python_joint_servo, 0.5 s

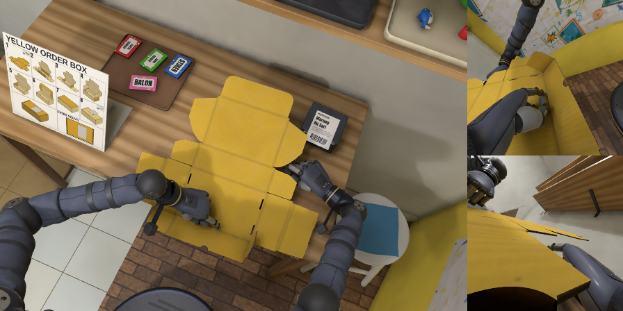R joints 50 15 -15 22 110 -75 -108, 678 -161 811, 28 66 -69, 26 64 72, 0, tips 32 78 94, 29 110 121, 6 40 64, -10 38 58, -22 38 55. L joints 36 34 -55 107 63 -64 -23, 438 37 802, 0 -3 -100, -23 97 -2, 0, tips 32 -78 95, 30 -112 121, 5 -41 64, -10 -37 58, -22 -37 55. Torso joints 676. Base. Camera 223 -83 1812, 40 9 -91, 38 -92 8
right.servo_j([0.875, 0.269, -0.260, 0.377, 1.917, -1.316, -1.877])
right.gripper.move(0.000)
right.move_thumb(0.032, 0.078, 0.094)
right.move_index(0.029, 0.110, 0.121)
right.move_middle(0.006, 0.040, 0.064)
right.move_ring(-0.010, 0.038, 0.058)
right.move_little(-0.022, 0.038, 0.055)
left.servo_j([0.629, 0.587, -0.964, 1.875, 1.101, -1.118, -0.399])
left.gripper.move(0.000)
left.move_thumb(0.032, -0.078, 0.095)
left.move_index(0.030, -0.112, 0.121)
left.move_middle(0.005, -0.041, 0.064)
left.move_ring(-0.010, -0.037, 0.058)
left.move_little(-0.022, -0.037, 0.055)
torso.move(0.676)
base.move(0.000, 0.000, 0.000)

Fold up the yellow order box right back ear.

right.servo_j([0.884, 0.218, -0.259, 0.355, 1.907, -1.322, -1.899])
right.move_middle(0.006, 0.041, 0.064)
right.move_little(-0.021, 0.038, 0.055)
left.servo_j([0.646, 0.583, -0.966, 1.880, 1.095, -1.148, -0.379])
left.move_thumb(0.033, -0.078, 0.095)
left.move_index(0.027, -0.105, 0.123)
left.move_ring(-0.010, -0.038, 0.058)
left.move_little(-0.022, -0.037, 0.054)
base.move(0.000, 0.000, 0.001)
